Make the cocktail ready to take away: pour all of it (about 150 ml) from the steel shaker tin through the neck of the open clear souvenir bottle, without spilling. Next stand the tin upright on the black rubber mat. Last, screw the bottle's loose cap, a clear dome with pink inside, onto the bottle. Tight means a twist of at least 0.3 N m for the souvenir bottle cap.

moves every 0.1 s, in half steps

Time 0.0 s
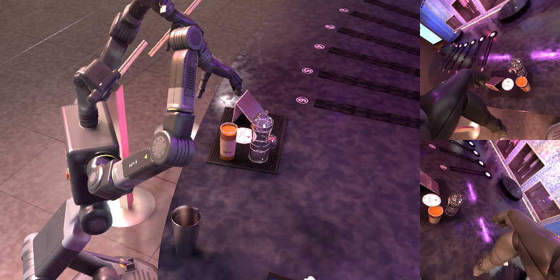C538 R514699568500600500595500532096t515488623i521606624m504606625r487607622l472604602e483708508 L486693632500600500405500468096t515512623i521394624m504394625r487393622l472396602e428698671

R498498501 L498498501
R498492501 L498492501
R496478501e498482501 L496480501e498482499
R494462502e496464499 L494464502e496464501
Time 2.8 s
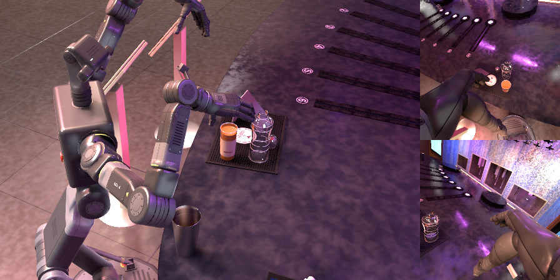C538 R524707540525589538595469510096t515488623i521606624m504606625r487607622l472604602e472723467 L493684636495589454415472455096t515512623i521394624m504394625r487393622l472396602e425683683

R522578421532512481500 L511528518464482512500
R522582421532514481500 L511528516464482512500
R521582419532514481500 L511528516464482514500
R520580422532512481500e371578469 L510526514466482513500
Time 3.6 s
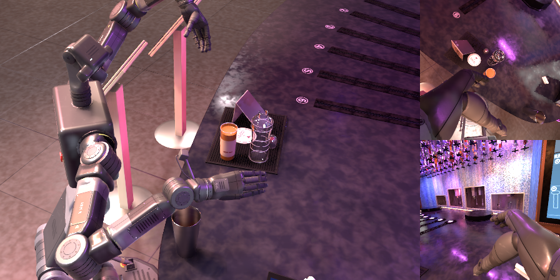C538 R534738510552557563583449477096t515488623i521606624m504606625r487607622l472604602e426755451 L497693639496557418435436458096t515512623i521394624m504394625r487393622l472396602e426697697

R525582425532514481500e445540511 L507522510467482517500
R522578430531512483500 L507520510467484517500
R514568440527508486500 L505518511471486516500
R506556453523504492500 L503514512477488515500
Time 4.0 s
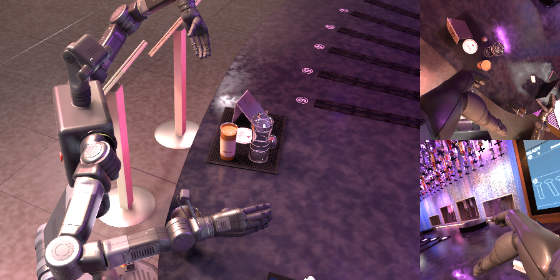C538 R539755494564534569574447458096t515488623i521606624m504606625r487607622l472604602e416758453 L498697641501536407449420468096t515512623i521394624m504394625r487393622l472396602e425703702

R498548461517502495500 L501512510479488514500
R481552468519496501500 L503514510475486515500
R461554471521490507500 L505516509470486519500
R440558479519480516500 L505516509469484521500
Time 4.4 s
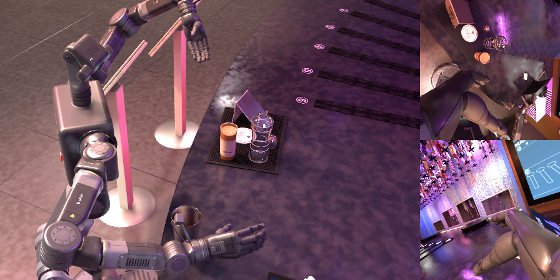C538 R534766487560526576577455454096t515488623i521606624m504606625r487607622l472604602e415743451 L499699642507518402462409480096t515512623i521394624m504394625r487393622l472396602e423708706

R426554489516474520500 L503514512469484521500
R420552495517472522500 L501514512469484521500
R419550493517472522500 L501514512469486523500
R421552493515470523500e507464504 L503512510469486523500
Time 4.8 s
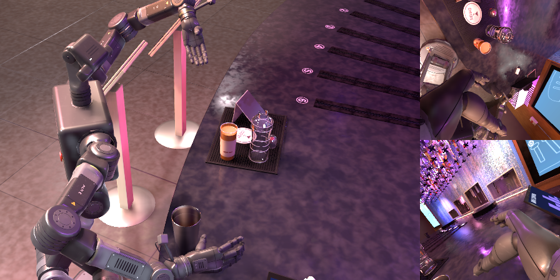C538 R517777486540524588590473466096t515488623i521606624m504606625r487607622l472604602e415730452 L500701643517498401478402498096t515512623i521394624m504394625r487393622l472396602e420715710

R419554493515470523500 L505512509467486524500
R421554493515470523500 L503512510468486526500
R422554495515472523500 L503510510470486525500
R431548496514474521500 L503508510473488522500
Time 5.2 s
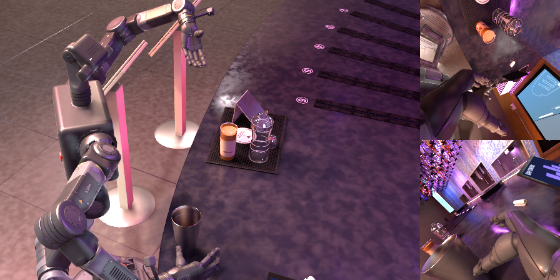C538 R502786484521521596598489481096t515488623i521606624m504606625r487607622l472604602e418725453 L501702645528482405493402516096t515512623i521394624m504394625r487393622l472396602e418720713

R439540498511478518500 L503508510476490517500
R458530497508484512500 L500504508483492513500
R473520499505488509500 L500502506490496509500
R488508501 L501502504495498504500
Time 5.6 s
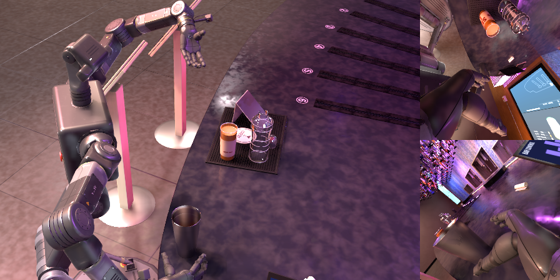C538 R491793483506515599600500494096t515488623i521606624m504606625r487607622l472604602e423726452 L501703646535473410502404529096t515512623i521394624m504394625r487393622l472396602e415723714

hold
R501498502500500500500 L501500504
hold
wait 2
R501498504
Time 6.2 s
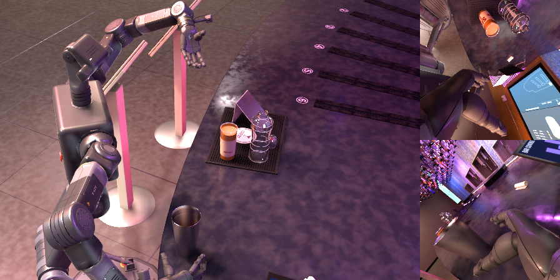C538 R491793483506515599600500494096t515488623i521606624m504606625r487607622l472604602e423726452 L501703646535473410501404529096t515512623i521394624m504394625r487393622l472396602e415723714

R502496506 L502498506
hold
hold
hold
R502500516
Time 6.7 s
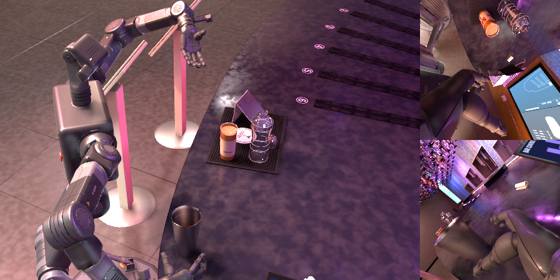C538 R491793484506515599600500494096t515488623i521606624m504606625r487607622l472604602e423726452 L502703646535473410501404529096t515512623i521394624m504394625r487393622l472396602e415723714

R503500532
R505500557e492504500
R506502573500498500500
R505502579
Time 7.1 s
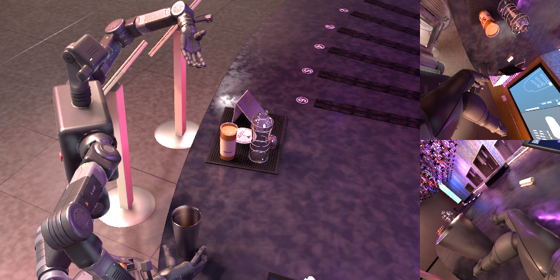C538 R492794493506515599600500494096t515488623i521606624m504606625r487607622l472604602e422726452 L502703646535473410501404529096t515512623i521394624m504394625r487393622l472396602e415724714

R504502576
R503500563
R504500551
R503500534
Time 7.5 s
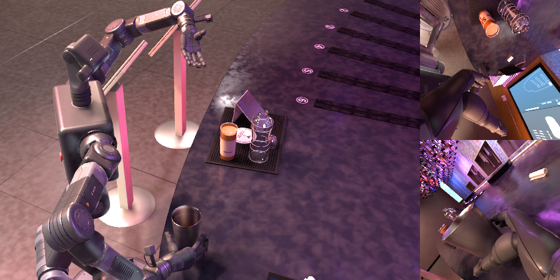C538 R492794506505515599600500495096t515488623i521606624m504606625r487607622l472604602e423727452 L502703646535473410501404529096t515512623i521394624m504394625r487393622l472396602e415724714

R502500522
R501498512
hold
hold
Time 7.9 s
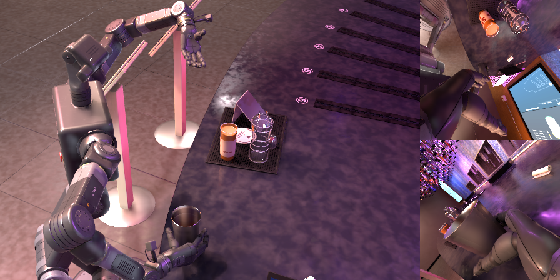C538 R492795509505515599600500495096t515488623i521606624m504606625r487607622l472604602e423728452 L502703646535473410501404529096t515512623i521394624m504394625r487393622l472396602e415724714

hold
Rt500505501i500495501m500494500r500494500l500496502
Rt500511501i500489501m500489500r500489500l500492504
Rt500511501i500488501m500488500r500488500l500492504
Rt500512500i500488500m500488500r500488500
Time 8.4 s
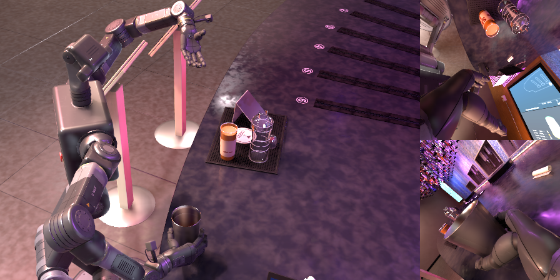C538 R492794509505515599600500495083t515498624i521595626m504596625r488597622l472598606e423728452 L502703646535473410501404529096t515512623i521394624m504394625r487393622l472396602e415724714

Rt500512500i500489500m500488500r500488500l501494503
Rt500512500i500489500m500488500r500488500l501490503
Rt500507500i500497500m500499500r500495500l500492502
Rt501523499i500490500m500497499
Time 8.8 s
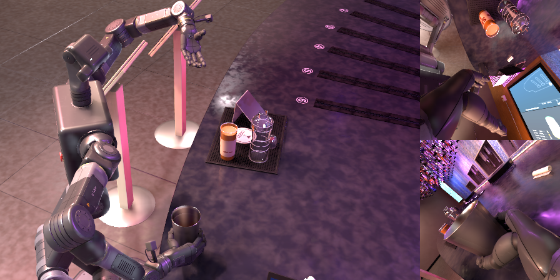C538 R493794509505515599600500495069t515503624i521588625m504587626r487586622l473588609e423728452 L502703646535473410501404529096t515512623i521394624m504394625r487393622l472396602e415724714

Rt502540494i499483499m500494499r500496500
Rt503544492i499479499m500491499r500495500
R501494502t502544490i499475497m500487498l500499500 L501500504499500502500
R502488501i500474497l500497500 L501502504495498504500
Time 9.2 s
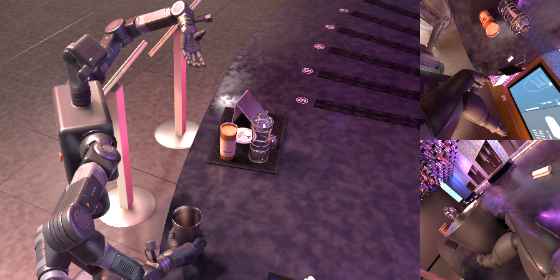C538 R492794509505515599600500495066t516508624i520589625m503588625r487588622l472587609e423728452 L502703646536473411502405530096t515512623i521394624m504394625r487393622l472396602e415724714

R506478507t502542491 L502504506490494507500
R510472514499500498500m501486498l500496501 L500504506484490511500
R519468522 L500506506478488517500
R531464531497498497500e494502500 L502510508474486520500
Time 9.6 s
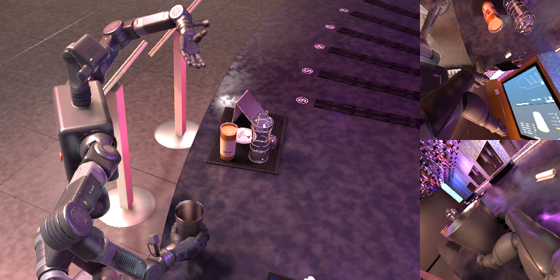C538 R495789512505515599600499495066t516508624i520588625m504588625r487588622l472585609e422726452 L502704647545465418507410542096t515512623i521394624m504394625r487393622l472396602e413726716

R543462542496498495500 L504510507470484521500
R554464551496498495500l501498500 L504510507470484521500
R563470561496500495500 L504510505470486521500
R573474569496500493500 L504510507470486521500e477508506
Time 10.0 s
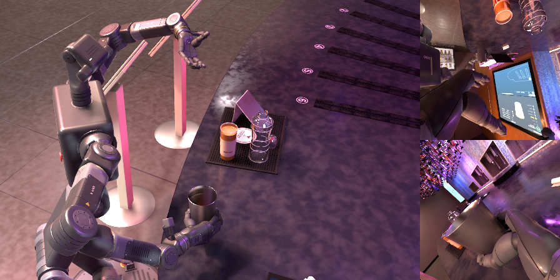C538 R506783523505517598600495496066t516508624i520588625m504588625r487588622l472586609e425729452 L503706648558457431514422561096t515512623i521394624m504394625r487393622l472396602e408730718

R576478572495498491500 L505508505471486523500e479508506
R576478572495498491500 L504506505470486521500e479512506
R576480570494500493500 L504508505469486521500
R576480572494500493500 L502506508469486521500
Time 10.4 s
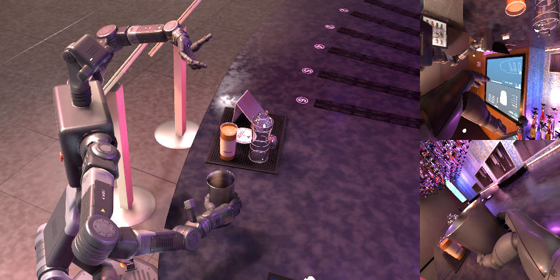C538 R522780537504520598599490498066t516508624i520588625m504588625r487588622l472586609e438737452 L505708650572454448518440578096t515512623i521394624m504394625r487393622l472396602e404732719

R574480573494500493500 L502504506470488521500
R574480571495500491500t501542490r501493499l499497501 L502504506470488521500
R576480570495498491500 L502504506469488521500
R576480570496498493500 L502504506469488521500
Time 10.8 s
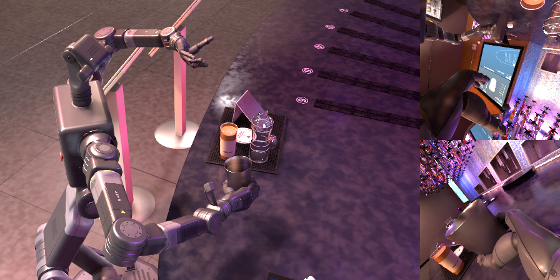C538 R537776552503523597599485500066t515507624i520588625m504587625r487587621l472585609e455744456 L506709651582456465518461590096t515512623i521394624m504394625r487393622l472396602e401735719

R576480570494500493500l500498500 L502504506470488521500
R574478571494500493500 L502504508470486521500
R574478571496500493500e582512550 L500502506470486521500
R574478571496500493500e580508555 L500502506470488521500
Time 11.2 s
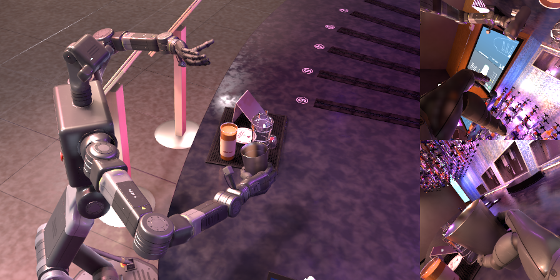C538 R550773565503526597598481502066t515507624i520588625m504587625r487587621l472585609e472748465 L507710653590462480514480597096t515512623i521394624m504394625r487393622l472396602e399737720

R574476573496500493500e577512562 L500502506469488521500
R572478571496498493500 L502502506469488521500
R572478571496498495500 L502502506470488521500
R574478571496500495500 L500504506470486521500
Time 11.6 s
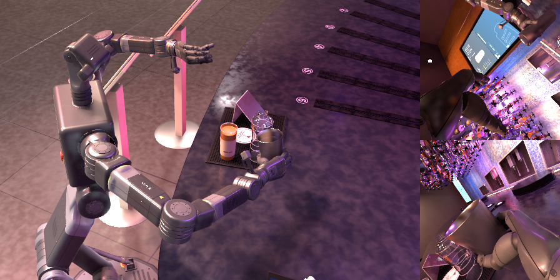C538 R567769582502528596597477504066t515507624i520588625m504587625r487587621l472585609e487748478 L509711655597475497505506600096t515512623i521394624m504394625r487393622l472396602e398739720

R572476573496500495500 L500504506470486521500
R572478571496500493500 L500506506471486523500
R570476572496500493500 L499504504471488523500
R567478571496500493500 L500504506471486523500
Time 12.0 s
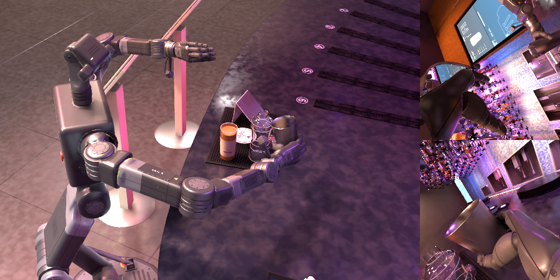C538 R581766597503530595596474506065t515507624i520588625m504587625r487587621l472585609e500743496 L509713657599492510493527596096t515512623i521394624m504394625r487393622l472396602e399741720

R559476564495500491500 L500506506473486522500
R549476557493500490500 L500506506473486522500
R534478547492500486500 L499506504473488524500
R519478538491500482500 L501504504473488524500
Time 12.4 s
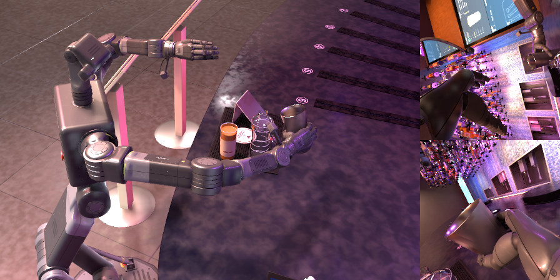C538 R590762609504534594594466508065t515507624i520588625m504587625r487587621l472585609e506738513 L510716659598511519478542588096t515512623i521394624m504394625r487393622l472396602e401742720

R506480528488500480500 L502504506473488524500
R493480519487502477500 L502504506474486526500
R485480513487502475500 L502506508475486528500
R478486510485500475500 L502504508474488526500
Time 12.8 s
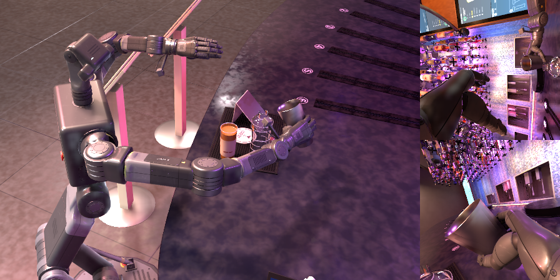C538 R589760613511541590587453511065t515507624i520588625m504587625r487587621l472585609e506740515 L511719661591533524461552576096t515512623i521394624m504394625r487393622l472396602e404740719

R476484511485500475500 L503506510474490526500
R476486511487500475500 L503504512475490528500
R479486508487500477500 L504506513475490528500
R481486507488500478500 L505504511475490528500
